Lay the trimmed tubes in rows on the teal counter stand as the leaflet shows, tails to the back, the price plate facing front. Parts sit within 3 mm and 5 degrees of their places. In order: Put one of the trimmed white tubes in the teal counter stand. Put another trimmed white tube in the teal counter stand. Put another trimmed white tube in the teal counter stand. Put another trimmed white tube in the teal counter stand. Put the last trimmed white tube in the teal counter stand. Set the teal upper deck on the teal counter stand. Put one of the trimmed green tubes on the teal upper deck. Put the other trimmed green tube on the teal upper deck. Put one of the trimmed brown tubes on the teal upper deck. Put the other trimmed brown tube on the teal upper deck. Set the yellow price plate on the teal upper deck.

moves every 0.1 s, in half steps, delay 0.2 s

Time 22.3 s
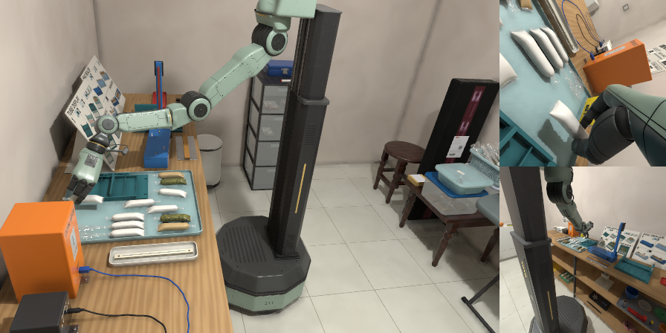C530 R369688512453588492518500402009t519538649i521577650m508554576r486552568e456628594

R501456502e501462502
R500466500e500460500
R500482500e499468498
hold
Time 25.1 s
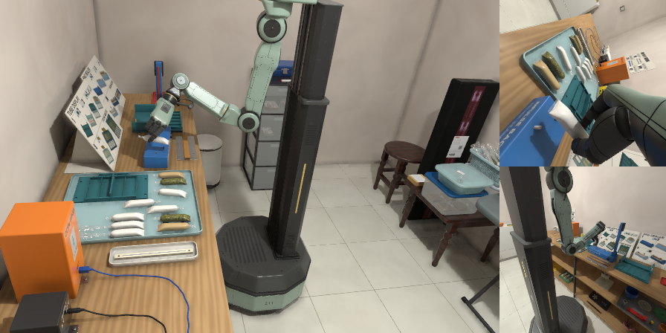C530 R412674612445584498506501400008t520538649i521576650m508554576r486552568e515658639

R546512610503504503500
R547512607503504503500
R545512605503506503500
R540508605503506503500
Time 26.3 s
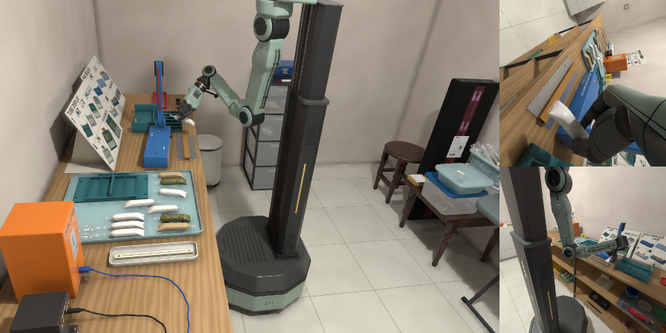C530 R423681687436577498504501400008t520538649i521576650m508554576r486552568e511656654

R428522544502482499500
R431522533499482498500
R450524521499486498500
R475528510
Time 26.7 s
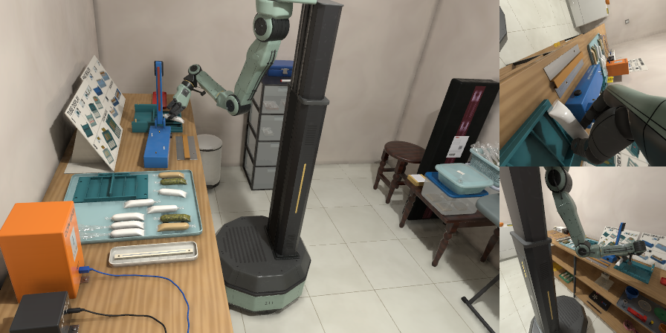C530 R408686695438577488518500402008t520538649i521576650m508554576r486552568e495649670

R491520502
R499506498501500502500
Rt502518494i503482494
Rt502512497i502488497r500500499
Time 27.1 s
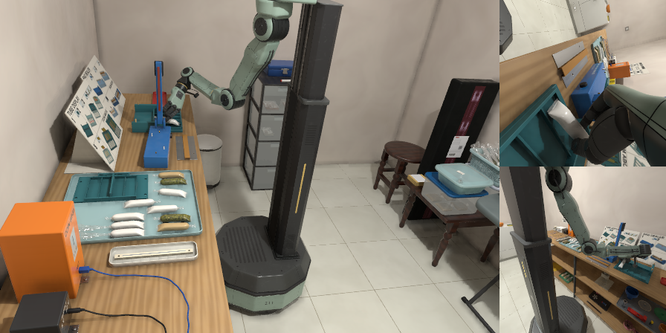C530 R406690696438577488520500402008t520538649i521576650m508554576r486552568e491646672

R500500500502500499500t501509498i501492498
R503506497501500494500
R506512495501500489500
R505516496503500487500
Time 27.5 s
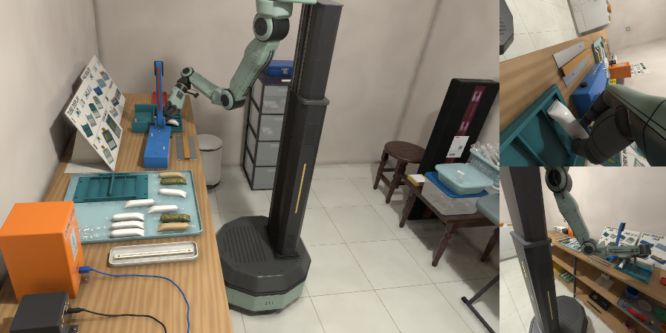C530 R406691696440579488520500402009t520537649i521577650m508554576r486552567e491646672

R500518497504502489500
R500512500
hold
R500500500
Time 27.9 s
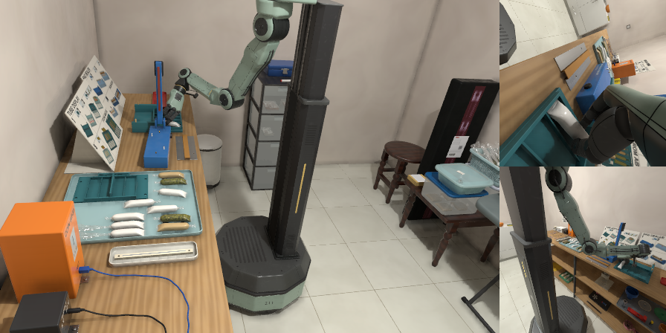C530 R407694695445583490519501402009t520537649i521577650m508554576r486552567e490646672

hold
Rt501508498i501492498
Rt500503499i500497499
Rt500499500i500501500
hold
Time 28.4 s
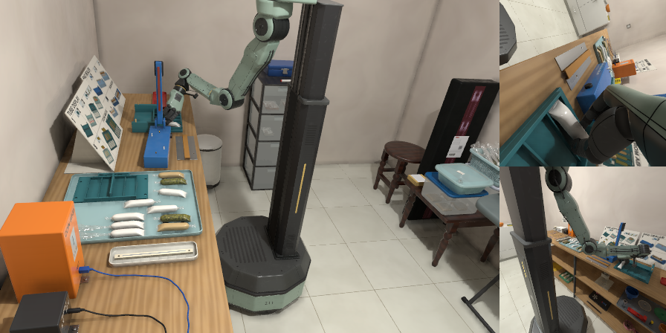C530 R407694695445583490519501402010t520537649i520577650m508554576r486552567e490646672

Rt500499500
Rt500499500i500501500
Rt500498500i499502500
Rt500496500i499504500
Rt500496500i500503500m500500502r500499502
Ri500501500m500499507r500498506
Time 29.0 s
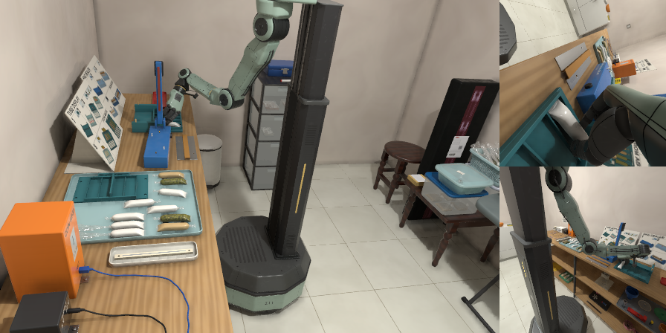C530 R407694695445583490519501402013t520534649i520580650m508554576r486552567e490646672

R500498500i500499500
R503482497m500501506r500499506
R507464496500502500500m500501505r500499506
R528464490501508504500r500499506
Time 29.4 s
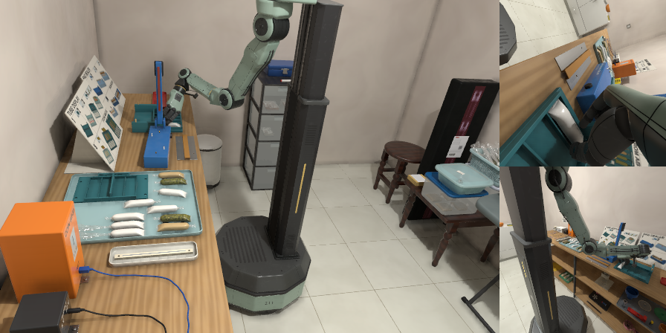C530 R407694695445583490519501402017t520531649i520582650m508553582r486550572e490646672

R554474481503514510500r500499504
R569482464503516510500m499500502
R567484437504512507500
R561484413503506503500m500500502
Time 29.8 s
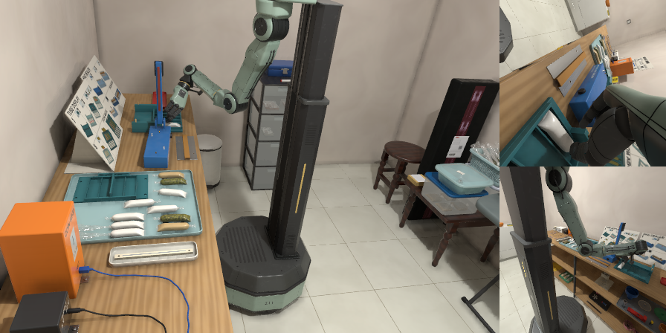C530 R415687693441580496511503401017t520531649i520581650m508553586r487549579e502653662

R543478395m500500502
R527474382498496494500
R512474376496494493500m500499501
R502478377496494493500
